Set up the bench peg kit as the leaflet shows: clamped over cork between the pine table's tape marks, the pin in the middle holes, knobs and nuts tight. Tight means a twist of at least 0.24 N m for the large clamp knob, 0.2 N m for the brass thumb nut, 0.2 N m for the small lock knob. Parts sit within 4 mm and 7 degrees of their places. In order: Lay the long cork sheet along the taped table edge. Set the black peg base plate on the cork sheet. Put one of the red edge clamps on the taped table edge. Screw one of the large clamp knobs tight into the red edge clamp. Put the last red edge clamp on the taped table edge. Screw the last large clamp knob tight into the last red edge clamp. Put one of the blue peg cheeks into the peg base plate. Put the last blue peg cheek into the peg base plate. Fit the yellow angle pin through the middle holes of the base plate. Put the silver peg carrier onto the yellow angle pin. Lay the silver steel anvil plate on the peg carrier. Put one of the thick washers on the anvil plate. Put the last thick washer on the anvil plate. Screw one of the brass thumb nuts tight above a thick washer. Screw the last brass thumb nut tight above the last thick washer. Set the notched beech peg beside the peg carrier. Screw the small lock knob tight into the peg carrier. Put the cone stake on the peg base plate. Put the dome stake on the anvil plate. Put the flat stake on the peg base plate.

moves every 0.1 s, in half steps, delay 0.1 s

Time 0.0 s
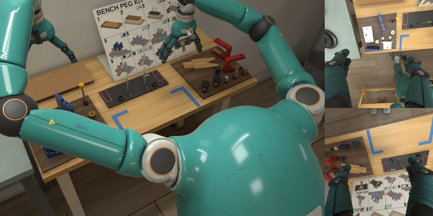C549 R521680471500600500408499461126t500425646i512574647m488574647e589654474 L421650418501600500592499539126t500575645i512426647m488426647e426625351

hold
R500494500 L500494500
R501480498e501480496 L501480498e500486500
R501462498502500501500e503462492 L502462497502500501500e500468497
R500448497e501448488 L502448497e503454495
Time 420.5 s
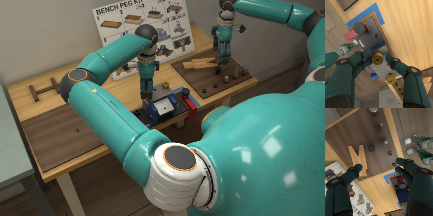C549 R560697493500600500518500402076t500453646i512546647m488546647e629641463 L492703444503600498489502599030t500524646i512477646m488477647e452636381

L497500500499390502500
L498500499499390502500
L498500499500392503500
L500500497500390503500
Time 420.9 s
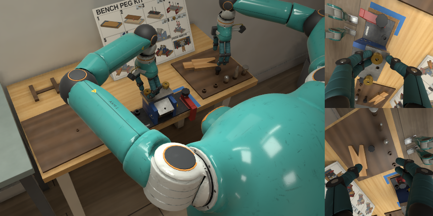C549 R560697493500600500518500402076t500453646i512546647m488546647e629641463 L491703444503600498425504566030t500524646i512477646m488477647e452636381

L500500497500390500500
L498500499500390500500t500495499i500504500m500504500
L500500500499390502500t500494499m500505500e500492500
L501500498499398502500t500494500i500505500m500505500
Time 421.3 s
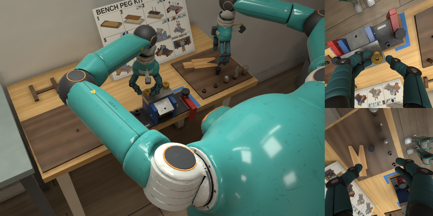C549 R560697493500600500518500402076t500453646i512546647m488546647e629641463 L491703443503600499402503480029t500523646i512477646m488478647e451636381

L501500498500436500500t500495500i500499500m500505500
Lt500496500m500505500
Lt500499500m500502500
L500500500500508500500t500495498i500505499m500504498
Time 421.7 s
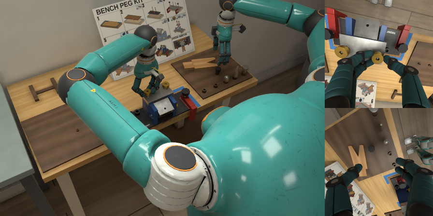C549 R560697493500600500518500402076t500453646i512546647m488546647e629641463 L491703443503600498423501436020t500518646i512479647m488482647e451635381

L499500502500546500500t500490496i500510498m500508497
L499500502500586500500t500488495i500511497m500509496
L500500503501604498500m500509497
L500500503501608498500t500491497i500508498m500508498
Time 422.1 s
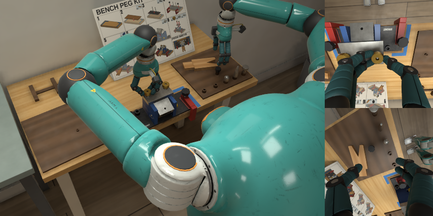C549 R560697493500600500518500402076t500453646i512546647m488546647e629641463 L491703443503600498406502465017t500516645i512481646m488483646e452635381

L500498500500610500500
L500500500500610500500
L500500500500608500500m500509497
L498500499501608498500t500489496i500509497m500510496
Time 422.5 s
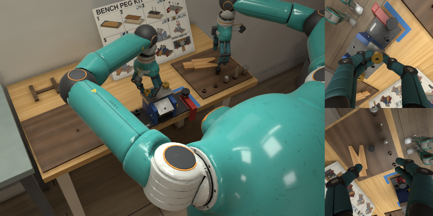C549 R560697493500600500518500402076t500453646i512546647m488546647e629641463 L492703444503600498411503546017t500516645i512481647m488483647e452636381

L498500499501610498500t500488495i500511497m500511496
L498500499500610500500t500487495
L498500499500610500500
L497500498500610500500
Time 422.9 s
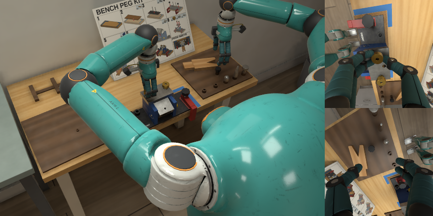C549 R560697493500600500518500402076t500453646i512546647m488546647e629641463 L492703444503600498473503596016t500516645i512481647m488484647e452636382

L497500498501610498500
L496500499501610498500
L496500499501608498500
L496500499503608500500
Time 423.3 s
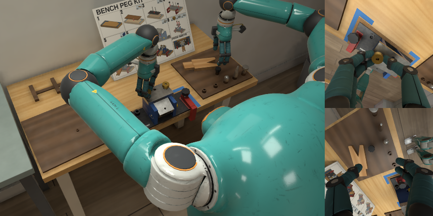C549 R560697493500600500518500402076t500453646i512546647m488546647e629641463 L493703444503600498553500585016t500516645i512482647m488484647e452636382

L496500499503610500500
L494498501501610498500
L494498501500610500500
L494500501501608498500
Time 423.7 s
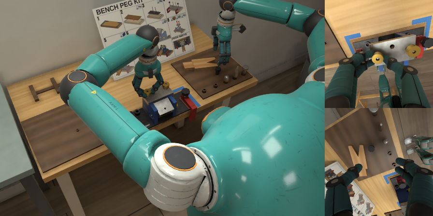C549 R560697493500600500518500402076t500453646i512546647m488546647e629641463 L493703443503600498598497518016t500516646i512482647m488484647e452637381

L494500501501610498500
L494498501501610498500
L495498504501608498500
L495500504501608498500
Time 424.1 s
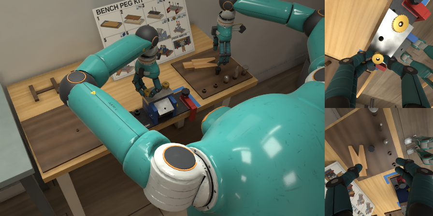C549 R560697493500600500518500402076t500453646i512546647m488546647e629641463 L492703443503600498580496440016t500517646i512482647m488485646e452637381

L496498502501610498500
L496498502501610498500
L498500503501608498500
L498498503501600498500
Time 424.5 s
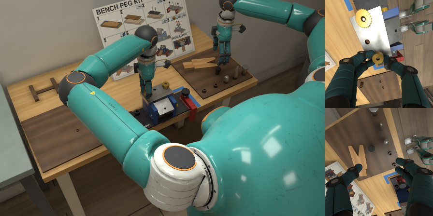C549 R560697493500600500518500402076t500453646i512546647m488546647e629641463 L492703443503600498510498401016t500517646i512482647m488485646e451637381

L499498502501564498500
L499500502500524500500
Lt500490496i500506498m500505498
hold
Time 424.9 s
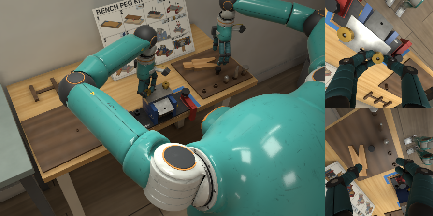C549 R560697493500600500518500402076t500453646i512546647m488546647e629641463 L491703443503600498462499408016t500517646i512482647m488485646e451637381

Lt500492497i500505498m500504498
Lt500497499i500502499m500502499
Lt500501500i500499500m500499500
Lt500502500i500498500m500498500
Lt500503500i500497500m500497500
Lt500504500i500496500m500496500
Lt500506500i500496500m500495500
Lt500504500i500498500
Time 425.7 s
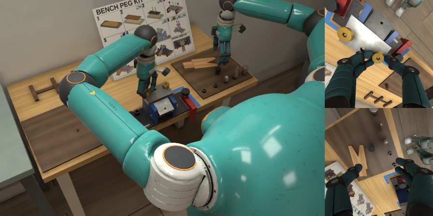C549 R560697493500600500518500402076t500453646i512546647m488546647e629641463 L491703443503600498462499407022t500520646i512479647m488482646e451637381

Lm500497500
hold
L501502498500492500500
L501502498500454500500
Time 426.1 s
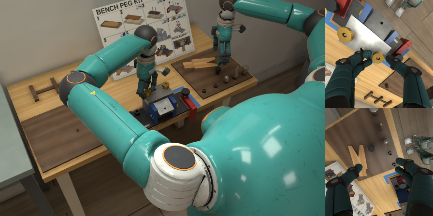C549 R560697493500600500518500402076t500453646i512546647m488546647e629641463 L491703443503600498462499407030t500524646i512476647m488477647e452637381

L500500500500414500500
L502498501500394503500e500492500
L503500500499390502500
L503500500499392502500
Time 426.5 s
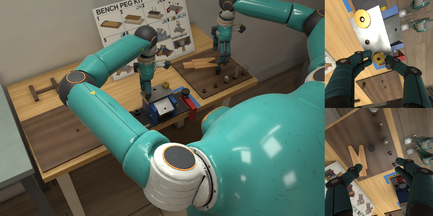C549 R560697493500600500518500402076t500453646i512546647m488546647e629641463 L492703443502600498525498403031t500524646i512476647m488477647e451637381

L502500501499390502500
L502500501502390501500
L502500501502390501500
L502500501499390502500
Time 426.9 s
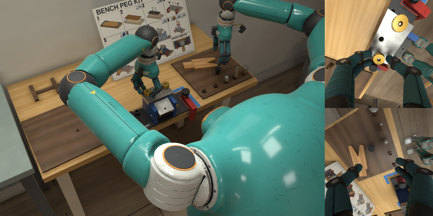C549 R560697493500600500518500402076t500453646i512546647m488546647e629641463 L492703443503600498583497445031t500524646i512476647m488477647e452637381

L502500501499390502500
L500500503500390500500
L499500502500392500500e502494501
L499500502499390502500
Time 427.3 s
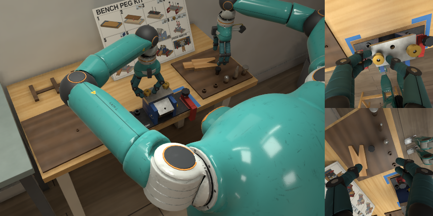C549 R560697493500600500518500402076t500453646i512546647m488546647e629641463 L492703444503600498597498524031t500524646i512476647m488477647e452637381

L499498502499392502500
L499502502499390502500
L499500502499390502500
L499500502499390502500
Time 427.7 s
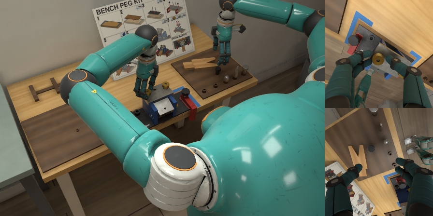C549 R560697493500600500518500402076t500453646i512546647m488546647e629641463 L492703444503600498539501592031t500524646i512476647m488477647e452636381

L499500502499390502500
L498500499500390503500
L498500499500392503500
L498500499500390500500
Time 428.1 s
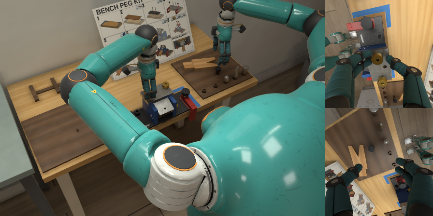C549 R560697493500600500518500402076t500453646i512546647m488546647e629641463 L492703444502600498468503595031t500524646i512476647m488477647e452636381

L498500499500390500500
L498500499499392502500e497492500
L498500499499390502500
L498500499499390502500
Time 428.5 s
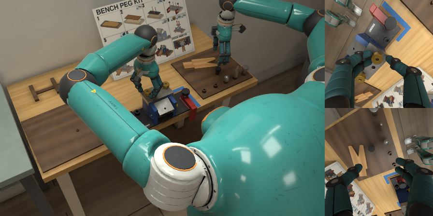C549 R560698493500600500518500402076t500453646i512546647m488546647e629641463 L491703444503600498405503532031t500524646i512476647m488477647e452636381

L498496499499390502500t500494500i500505500m500504500
L500500497500390500500m500505500
L501502498500396500500t500494500i500505500m500505500
L500500500499436502500t500494500i500500499m500505500
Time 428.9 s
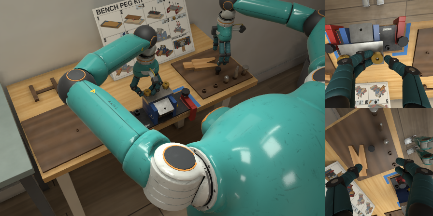C549 R560697493500600500518500402076t500453646i512546647m488546647e629641464 L491703443503600498408502460024t500521646i512479647m488479647e451635381

Lt500494500m500505500
Lt500499499i500499500m500505500
Lt500493497i500507499m500504499
L500500500501508498500t500483492i500515496m500512495
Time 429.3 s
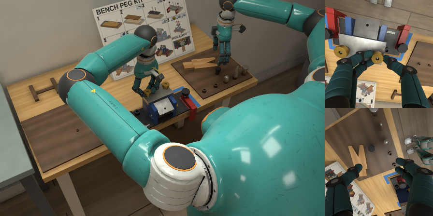C549 R560697493500600500518500402076t500453646i512546647m488546647e629641464 L491703443503600498423501436019t500517646i512479647m488483647e451635381

L500500500501544498500t500479490i500516494m500515493
L500500500500582500500t500481491i500514495m500513494
L502500501500600500500t500482492
L502498501501604498500i500515495m500513495
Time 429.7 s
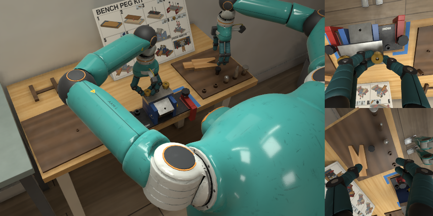C549 R560697493500600500518500402076t500453646i512546647m488546647e629641464 L491703444503600498407502463015t500515645i512481646m488485646e451636381

L500498500501604498500t500480491i500516495m500514495
L500498500500604500500t500479490i500518494m500515494
L501498498500604500500i500518493m500516493
L500498497500604500500
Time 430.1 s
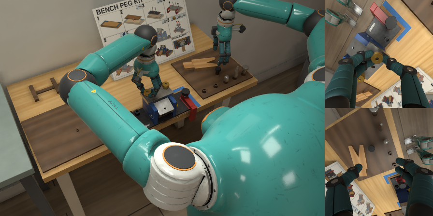C549 R560697493500600500518500402076t500453646i512546647m488546647e629641464 L492703444503600498413503549015t500515645i512481647m488484646e452636381

L500498497501604498500
L500498497501604498500
L497498498500604500500
L497498498500604500500
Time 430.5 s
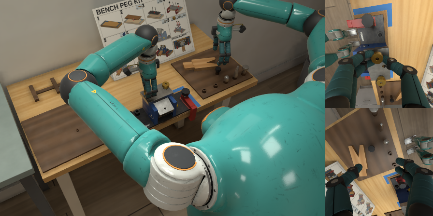C549 R560697493500600500518500402076t500453646i512546647m488546647e629641464 L492703444503600499473502596015t500515645i512481646m488485646e452637382

L495498497500604500500
L495498497501600498500
L494498498501584498500
L493498500500566500500
